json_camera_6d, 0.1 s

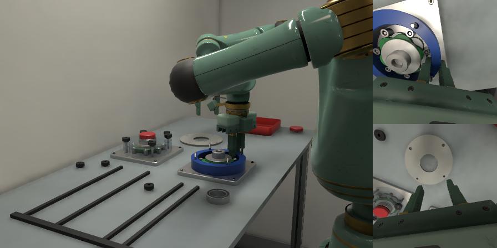R 71 -43 1295, 0 97 24, 98 -5 21, 52. L 141 87 1091, 0 97 23, 80 -14 59, 18. Base. Camera 1195, 0 -97 -24
{"right": {"position": [0.071, -0.043, 1.295], "rotation": [-0.214, -0.230, 0.949, 0.977, -0.051, 0.208], "gripper": 0.052}, "left": {"position": [0.141, 0.087, 1.091], "rotation": [-0.603, -0.186, 0.776, 0.798, -0.139, 0.587], "gripper": 0.018}, "base": [0.000, 0.000, 0.000]}

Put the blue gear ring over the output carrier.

{"right": {"position": [0.071, -0.043, 1.294], "rotation": [-0.214, -0.230, 0.949, 0.977, -0.051, 0.208], "gripper": 0.052}, "left": {"position": [0.141, 0.088, 1.091], "rotation": [-0.603, -0.184, 0.776, 0.798, -0.131, 0.588], "gripper": 0.034}, "base": [0.000, 0.000, 0.000]}
